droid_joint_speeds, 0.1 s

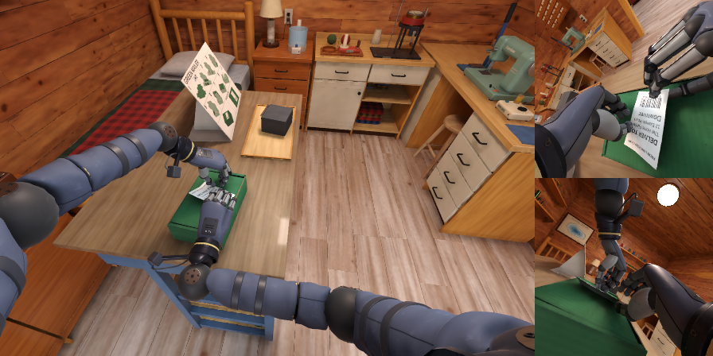R joints 27 -2 -69 80 110 88 -87, 560 26 104, 80 -24 -54, 49 -26 84, 18, tips 14 30 124, 22 63 126, 4 63 125, -12 64 122, -27 65 110. L joints 80 13 -98 46 124 -53 -69, 654 24 89, 7 0 -100, -6 100 0, 11, tips 16 -34 124, 21 -60 125, 4 -60 125, -12 -61 122, -27 -63 109. Torso joints 760. Base. Head -12 46. Camera 125 -18 633, 68 -15 -72, -22 -98 0

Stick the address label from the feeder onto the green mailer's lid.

[0.03, 0.00, 0.03, -0.04, 0.02, -0.04, 0.02, 0.81, 0.000, 0.000, 0.000, 0.000, 0.000, 0.000, 0.000, 0.000, 0.000, 0.000, 0.000, 0.000, 0.000, 0.000, 0.000, -0.01, -0.03, 0.02, -0.06, 0.00, -0.02, -0.03, 0.78, 0.000, 0.000, 0.000, 0.000, 0.000, 0.000, 0.000, 0.000, 0.000, 0.000, 0.000, 0.000, 0.000, 0.000, 0.000, 0.000, 0.000, 0.000, 0.00, 0.00, 0.00]
